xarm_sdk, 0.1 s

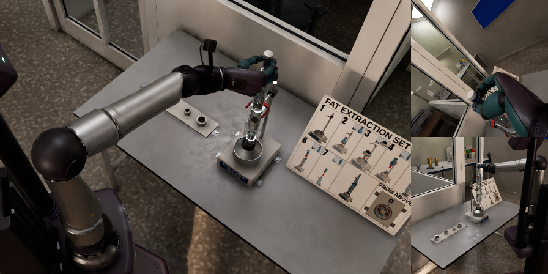R 596 226 517, 77 60 -22, 61 -79 -2, 16, tips 15 30 124, 23 61 125, 7 61 125, -10 43 56, -22 42 51. Camera 186 -461 1313, 20 53 -83, 95 -30 3
arm.set_servo_cartesian([595.7, 225.5, 516.7, -176.1, -77.4, 33.7])
arm.set_gripper_position(141)
arm.move_thumb(14.9, 30.4, 123.8)
arm.move_index(23.1, 61.3, 125.4)
arm.move_middle(6.7, 61.3, 124.7)
arm.move_ring(-9.9, 43.0, 56.0)
arm.move_little(-22.0, 41.6, 50.6)

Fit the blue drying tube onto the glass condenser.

arm.set_servo_cartesian([595.5, 225.2, 519.4, -176.4, -77.6, 34.1])
arm.set_gripper_position(11)
arm.move_thumb(17.4, 59.9, 111.1)
arm.move_index(20.7, 43.9, 118.3)
arm.move_middle(5.2, 49.0, 119.7)
arm.move_ring(-10.0, 43.2, 56.0)
arm.move_little(-21.7, 41.6, 50.5)
